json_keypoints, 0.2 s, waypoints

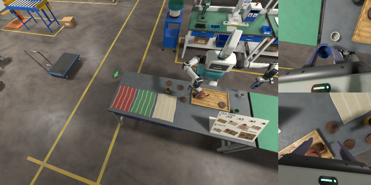R 557 -271 949, 0 0 -100, -63 -78 0, 104. L 314 402 978, 0 0 -100, 30 -95 0, 56. Base. Camera 1430 -566 2284, -48 -21 -85, -28 96 -8
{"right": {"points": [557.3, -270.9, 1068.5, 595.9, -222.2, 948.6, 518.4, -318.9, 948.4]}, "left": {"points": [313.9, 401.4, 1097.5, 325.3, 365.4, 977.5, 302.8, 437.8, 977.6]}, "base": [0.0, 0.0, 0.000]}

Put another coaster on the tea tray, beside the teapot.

{"right": {"points": [566.3, -300.3, 1056.6, 606.1, -252.6, 936.7, 527.0, -348.0, 936.5]}, "left": {"points": [314.1, 401.3, 1097.7, 323.1, 373.0, 977.6, 305.3, 430.1, 977.7]}}
